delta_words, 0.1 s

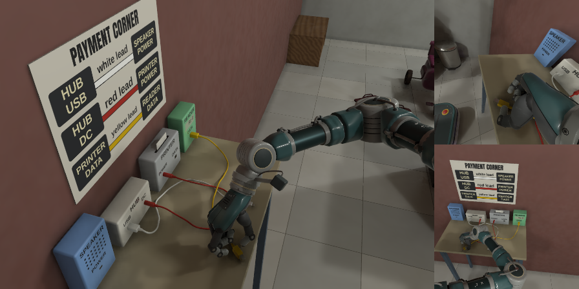R 39 685 500, 18 94 -29, -85 0 -52, 19, tips 17 23 106, 17 71 108, 6 43 74, -10 41 66, -22 39 60. Base. Camera 702, 0 61 79, 100 0 0

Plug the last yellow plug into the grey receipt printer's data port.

R left 1 down 15 near 3 tipaway 0 open 1t500500500i500501500m500500500r500500500l500500500 B500500500
